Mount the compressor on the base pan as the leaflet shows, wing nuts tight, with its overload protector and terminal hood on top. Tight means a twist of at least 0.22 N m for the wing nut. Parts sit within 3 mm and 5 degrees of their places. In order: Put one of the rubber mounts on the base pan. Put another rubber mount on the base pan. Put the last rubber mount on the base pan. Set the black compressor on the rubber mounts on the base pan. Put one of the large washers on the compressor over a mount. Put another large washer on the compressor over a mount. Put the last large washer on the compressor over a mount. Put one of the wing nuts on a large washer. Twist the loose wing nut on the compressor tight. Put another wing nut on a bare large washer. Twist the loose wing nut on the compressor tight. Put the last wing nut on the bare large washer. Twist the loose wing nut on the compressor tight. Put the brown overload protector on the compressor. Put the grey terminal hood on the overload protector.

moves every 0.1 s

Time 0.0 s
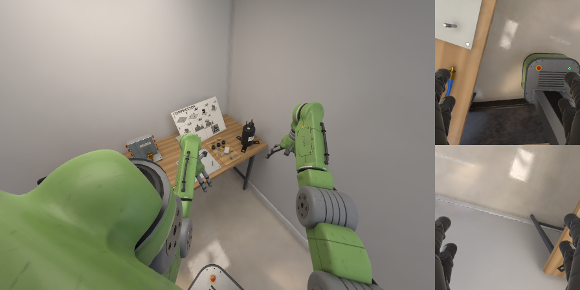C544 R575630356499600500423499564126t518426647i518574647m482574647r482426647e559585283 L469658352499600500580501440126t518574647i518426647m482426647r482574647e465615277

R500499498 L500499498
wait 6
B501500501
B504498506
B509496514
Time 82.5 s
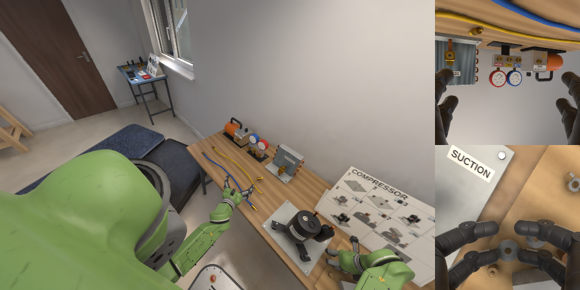C544 R626697276507598518592500461015t518484631i518515630m482518632r482482632e561630220 L526672354544531584411502546125t518571647i518429647m482429647r482571646e445639248

R530482547497514503500m500496498
R518484555497517503500r500505498
R502485557497519502500m500495498
R484486554496520502500
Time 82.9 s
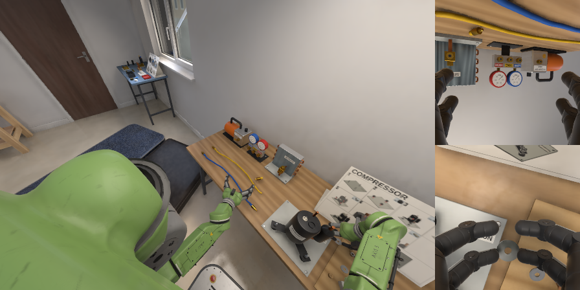C544 R634691295506599512582502443016t518484631i518516630m482518632r482482632e575622238 L526672353544531584411502546125t518571647i518429647m482429647r482571646e444639247

R470487549496520501500m500494497r500506497
R462492539497516501500
R459496528498512501500r500506496
R465501517499509501500m500493497r500507496
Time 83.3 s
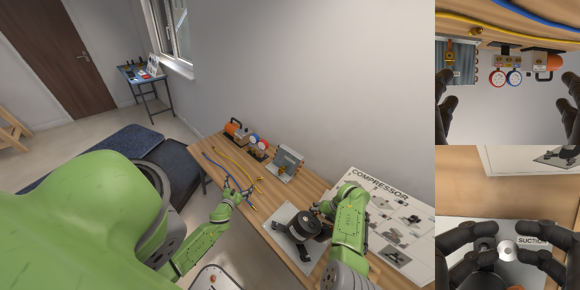C544 R620687316506600504563499422016t518484631i518516630m482518632r482482632e573618249 L526672353544531584411502546125t518571647i518429647m482429647r482571646e444639247

R474506508500505500500
R485506503m500492496r500507496
Rr500508495
R499500499
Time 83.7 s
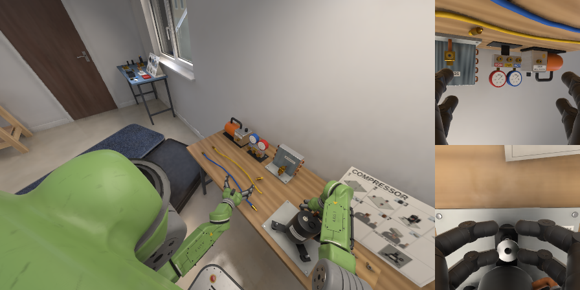C544 R613689318507600503559499419016t518484631i518516630m482518632r482482632e569620250 L526672353544531584411502546125t518571647i518429647m482429647r482571646e444639247

Rm500491495
Rr500509495
R500499499500501500500m500490495
R499501500
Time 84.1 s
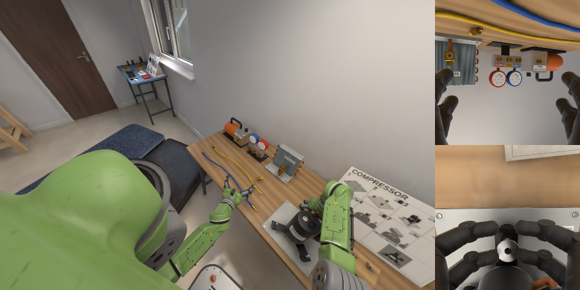C544 R613689318506600504559499419016t518484631i518516630m482518632r482482631e569620250 L526672353544531584411502546125t518571647i518429647m482429647r482571646e444639247

R498504500m500490494r500510495
R498505500m500489494
R498504499
R499502498r500511495
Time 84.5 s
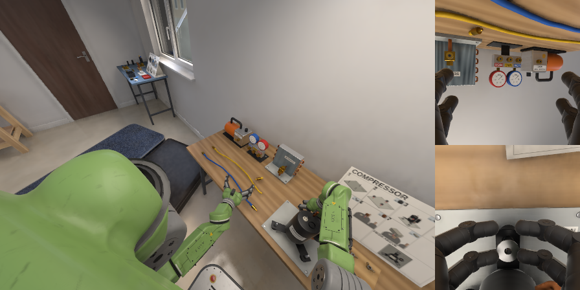C544 R612691319506600503558499419016t518484631i518516630m482518631r482482631e569621250 L526672353544531584411502546125t518571647i518429647m482429647r482571646e444639247

R499501497m500488494
R498500497m500488493
R497500497r500512494
R497500499m500487493
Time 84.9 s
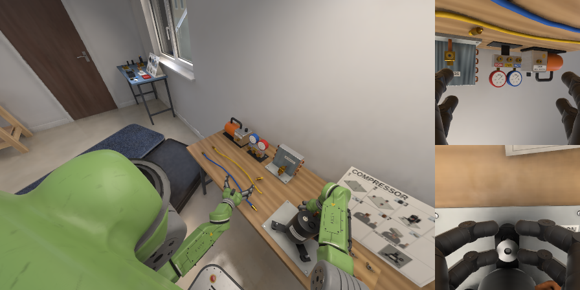C544 R611692318506600504558499419016t518484631i518516630m482518631r482482631e568621249 L526672353544531584411502546125t518571647i518429647m482429647r482571646e444639247

R497501501r500513494
R498501501m500487493
R500500501m500486492r500513493
R501499500
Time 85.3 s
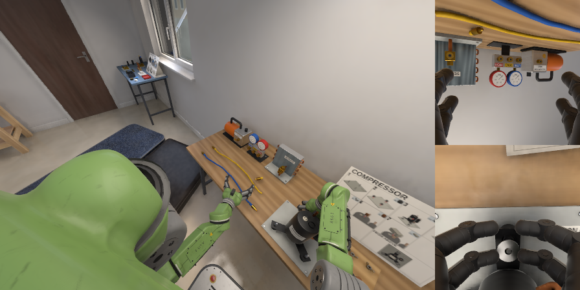C544 R611692319506600503558499419016t518484631i518516630m482519631r482482631e569621250 L526672353544531584411502546125t518571647i518429647m482429647r482571646e444639247

R501499498m500485492
R500501498r500514493
R499503498m500484492
Rm500484491
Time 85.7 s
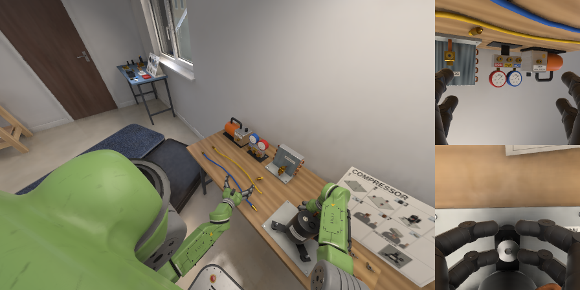C544 R612693318506600503558499419016t518484631i518516630m482518631r482482631e569621249 L526672353544531584411502546125t518571647i518429647m482429647r482571646e444639247

R499500499r500514492
Rm500484491r500515492
Rm500483491
Rm500483490r500515491
R499505499r500516491
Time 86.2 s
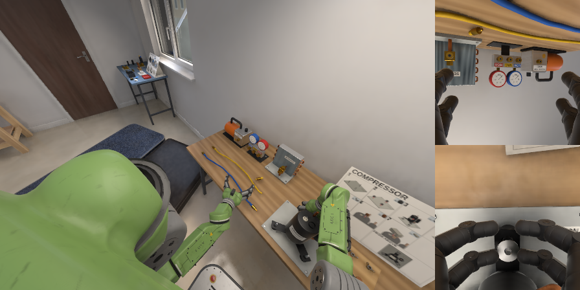C544 R611693318506600503558499419016t518484631i518516630m482518631r482482631e569622249 L526672353544531584411502546125t518571647i518429647m482429647r482571646e444639247

R499510499m500482490
R499508499
Rr500516490
Rm500481489r500517490
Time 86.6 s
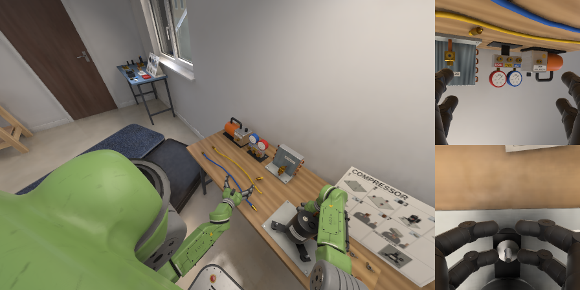C544 R611696318506600503558499419016t518484631i518516630m482518631r482482631e569622250 L526672353544531584411502546125t518571647i518429647m482429647r482571646e444639247

hold
Rt500497500i500503500m500483489r500515490
Rt500492500i500509500m500489491r500509491
Rt500490500i500510500m500492491r500506491
Rt500493500i500507500m500494492r500505492
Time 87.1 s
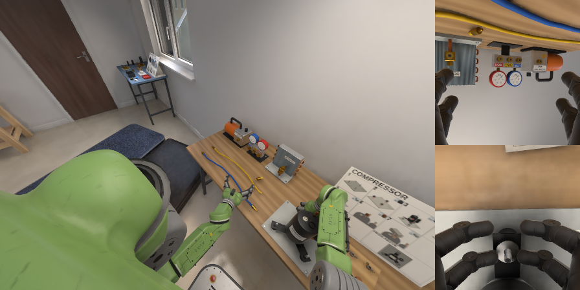C544 R611696318506600503558499419026t518479631i518521631m482518630r482481630e569622249 L526672353544531584411502546125t518571647i518429647m482429647r482571646e444639247

Rm500495494r500504495
R498499499m500496496r500503497
Rm500497497r500502498
Rm500498499r500501500
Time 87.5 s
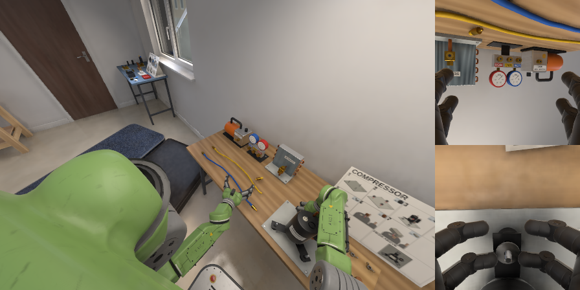C544 R611696318506600503558499419036t518474631i518525631m482519626r482481626e568622249 L526672353544531584411502546125t518571647i518429647m482429647r482571646e444639247

Rm500499500r500499501
Rm500500501r500497502
Rm500502502r500494504
Rm500503502r500494504
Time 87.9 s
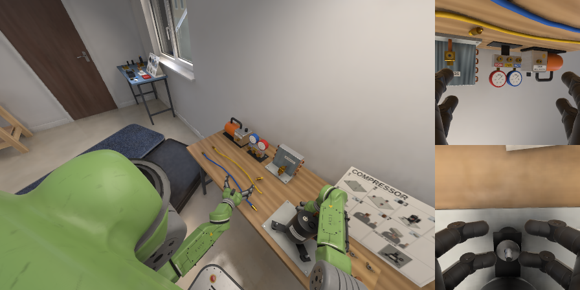C544 R611696318506600503558499419036t518474631i518525631m482519627r482478628e569622250 L526672353544531584411502546125t518571647i518429647m482429647r482571646e444639247

Rm500505503
Rm500505503
Rm500504502
R500498499
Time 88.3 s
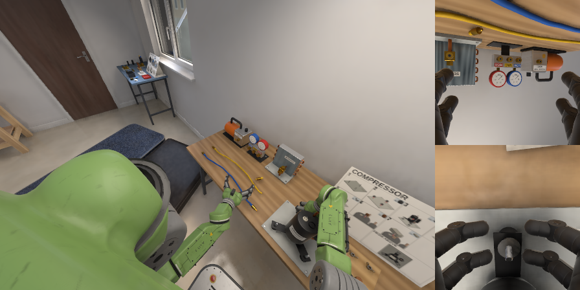C544 R611696318506600503558499419036t518474631i518525631m482524630r482475631e569622249 L526672353544531584411502546125t518571647i518429647m482429647r482571646e444639247

R500491499
R501482498
R511479491500506501500
R523481482500514501500
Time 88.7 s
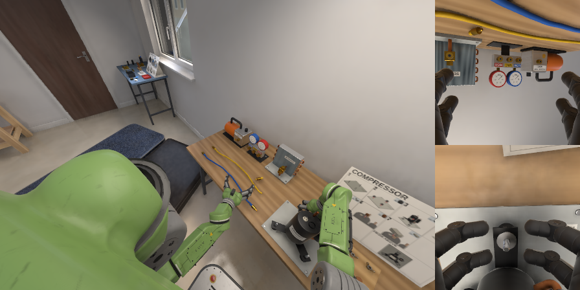C544 R613690316506600503556499417036t518474631i518525631m482525631r482475631e569621248 L526672353544531584411502546125t518571647i518429647m482429647r482571646e444639247

R530488469500524501500
R530496458499531502500
R523500451499536502500
R515501446499539501500
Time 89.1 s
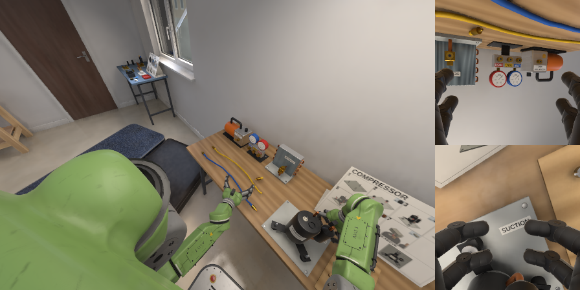C544 R625687300505600501515500401036t518474631i518525631m482525631r482475631e572623240 L526672353544531584411502546125t518571647i518429647m482429647r482571646e444639247

R508503443498540500500
R504505443498540500500
R500507443498539501500
R496508443498539501500
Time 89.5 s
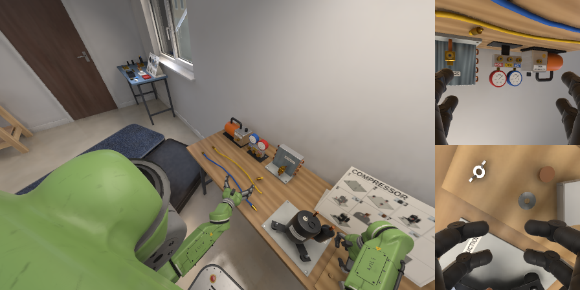C544 R629689276503600498457499410036t518474631i518526631m482525631r482475631e567629227 L526672353544531584411502546125t518571647i518429647m482429647r482571646e444639247

R492509443498539500500
R489509444498539499500
R486509445498538499500
R486509446497537499500
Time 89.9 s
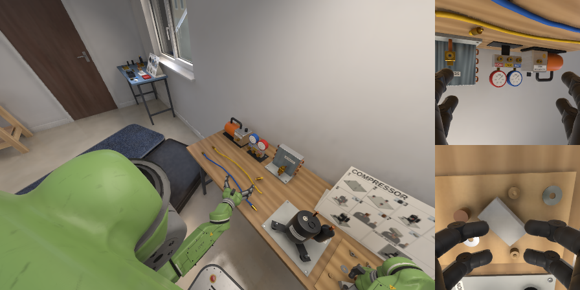C544 R625693252502600495414499448036t518474631i518526631m482525631r482475631e556634215 L526672353544531584411502546125t518571647i518429647m482429647r482571646e444639247

R486510450497534499500
R488511457498529499500
R491511468498521499500
R494510480498513500500 L500500500
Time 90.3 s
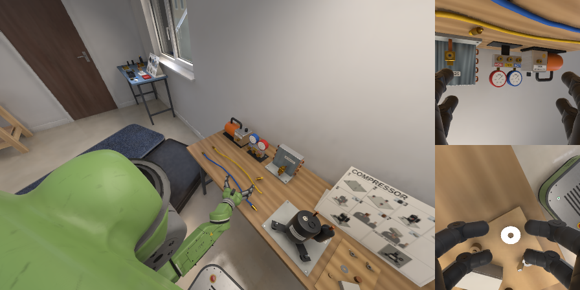C544 R620697233500600492401500489036t518474631i518526631m482525631r482475631e547636209 L526672354544531584411502546125t518571647i518429647m482429647r482571646e444639248

R497506491499506500500
R498503497499502500500
hold
hold
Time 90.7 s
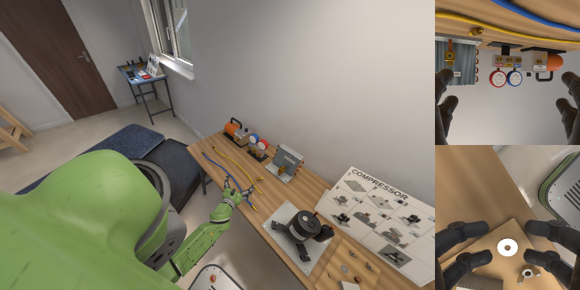C544 R619699230500600491400499495036t518474631i518526631m482525631r482475631e546637208 L526672354544531584411502546125t518571647i518429647m482429647r482571646e444640248

R500507501
R500514501
R500514501
R500510500
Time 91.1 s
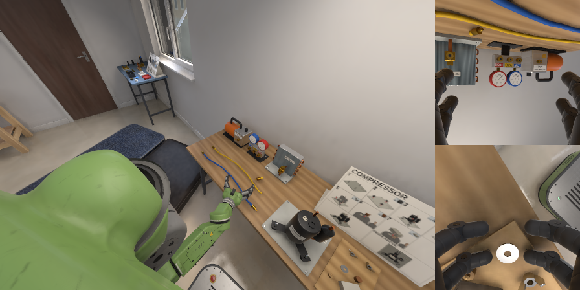C544 R620704231500600491400499495036t518474631i518526631m482525631r482475631e546638209 L526672354544531584411502546125t518571647i518429647m482429647r482571646e444640248

R499505500
hold
Rr500499501
hold
Rt500504500i500497500m500498501r500502501
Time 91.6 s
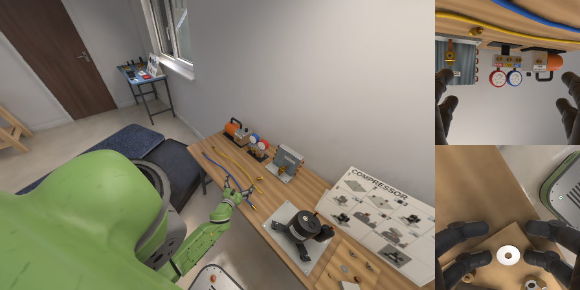C544 R620704231500600492400500495036t518474631i518526631m482525630r482474630e547638209 L526672354544531584411502546125t518571647i518429647m482429647r482571646e445640248

Rt500506500i500495500m500496501r500508501
Ri500495500r500509501
Rt500503500i500495500m500496501r500504501
R499503499t500502500i500495500m500496501r500504501
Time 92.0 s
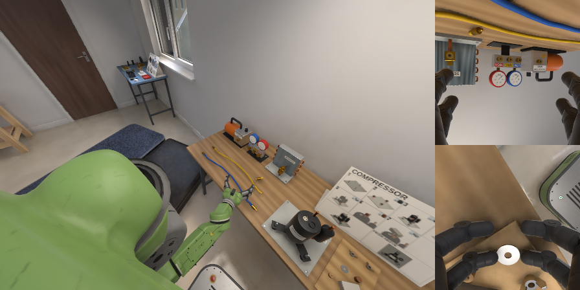C544 R620704231500600492400500495025t518480631i518520631m482521629r482482630e546638209 L526672354544531584411502546125t518571647i518429647m482429647r482571646e445640248

Rt500502500i500496500m500496501
Rt500503500i500497500m500496501
Rt500499500i500499500m500500501r500500501
Rt500502498i500494497m500494498r500506498
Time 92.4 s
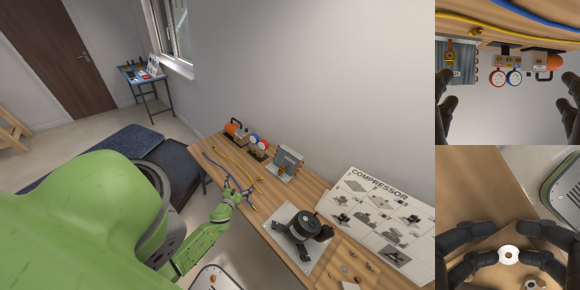C544 R620704231500600492400500495019t518482631i518517631m482519630r482482630e547638209 L527672354544531584411502546125t518571647i518429647m482429647r482571646e445640248

Rt500506495i500488493m500488494r500512494
Rt500510494i500484491m500483492r500517491
Rt500507496i500489494m500484492
R499501499t500502500i500497499m500485493r500515493
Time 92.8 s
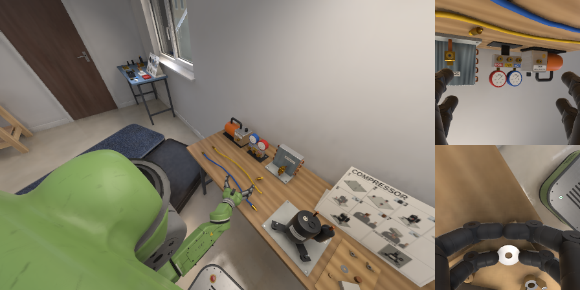C544 R620704231500600492400500495000t518489625i518503623m482519629r482482630e546638209 L526672354544531584411502546125t518571647i518429647m482429647r482571646e445640248

R499493501t500495505i500513508m500496501r500502501
R497483504i500513507
R490475516500499500500m500496501
R482474528501499500500t500498501m500496500r500503500
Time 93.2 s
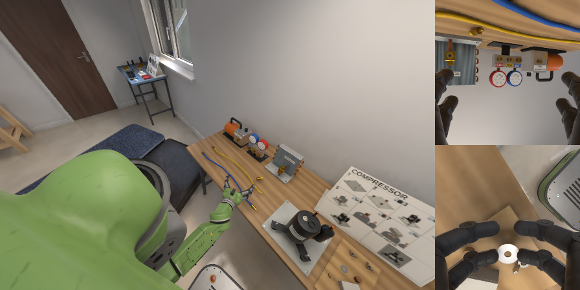C544 R617698234500600491400500495013t518485630i518514630m482518631r482482631e545637208 L526672354544531584411502546125t518571647i518429647m482429647r482571646e444640248

R476478539502499500500m500496499e497493500
R473482546502498501500m500495499r500504499e500494502
R472486549502498501500m500495498e503496504
R472490549503499501500r500505497e505499507
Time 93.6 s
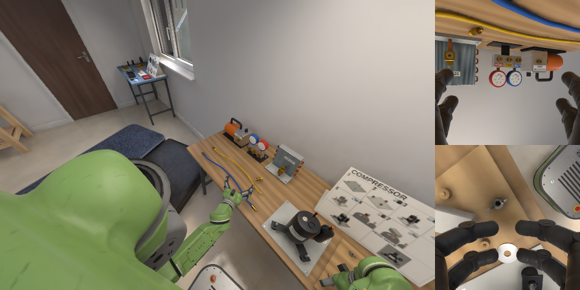C544 R606691256501600494400500492016t518484630i518516630m482517632r482482632e545636209 L526673354544531584411502546125t518571647i518429647m482429647r482571646e445640248

R472494547503499501500e505501508
R474497541502499501500m500495497r500506497e505502509
R480500530502499501500e504501508
R488503519m500494496r500507496
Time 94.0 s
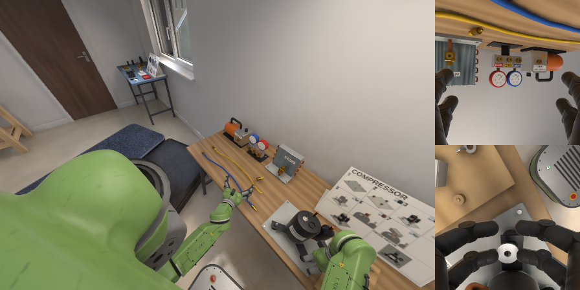C544 R596689271500600496400500491016t518484630i518516630m482518632r482482632e547635212 L526673353544531584411502546125t518571647i518429647m482429647r482571646e444640247

R494503509
hold
R500500500m500493496r500508496
hold
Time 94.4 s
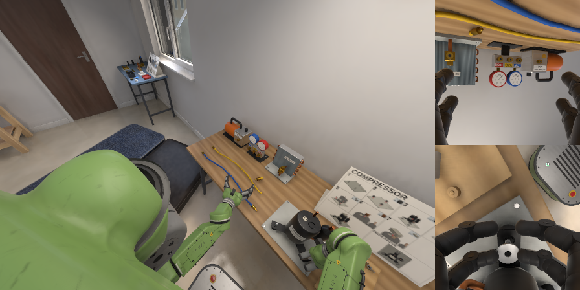C544 R595690273500600496400499491016t518484630i518516630m482518632r482482631e548636213 L526673354544531584411502546125t518571647i518429647m482429647r482571646e444640248

Rm500492495
R500500499r500509495
R500502499m500491495
R500503500
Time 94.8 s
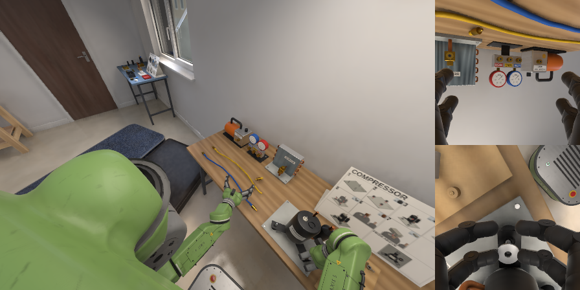C544 R595691273500600496400499491016t518484630i518516630m482518631r482482631e548636213 L526673353544531584411502546125t518571647i518429647m482429647r482571646e444640248

R500503500m500490495
R499503500r500510495
R498502500
R498501501m500489494
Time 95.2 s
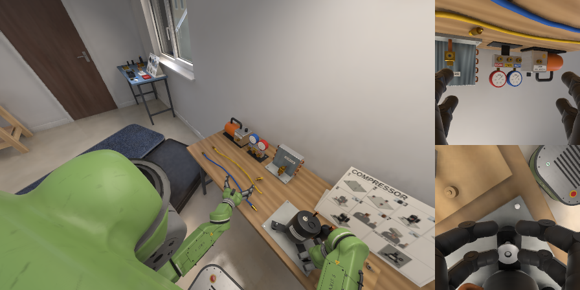C544 R595692273500600496400499491016t518484630i518516630m482518631r482482631e548636213 L526673354544531584411502546125t518571647i518429647m482429647r482571646e444640248

R499501501r500511494
R500501501m500488494
R501501501
R502501500r500512494
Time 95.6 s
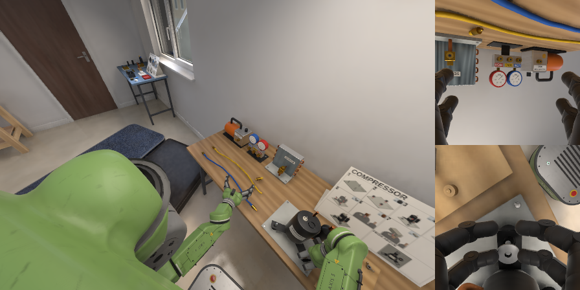C544 R595692274500600497400499491016t518484630i518516630m482518631r482482631e548636214 L526673354544531584411502546125t518571647i518429647m482429647r482571646e444640248

R501500498m500487494
R500500497r500512494
R499501498m500486493
R498502498r500513493
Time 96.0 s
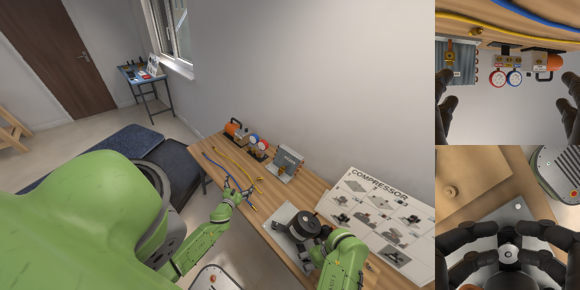C544 R595692273500600497400499491016t518484630i518516630m482519631r482482631e548636213 L526673353544531584411502546125t518571647i518429647m482429647r482571646e444640247

R499503499m500485493
hold
R500501500r500514493
Rm500484492
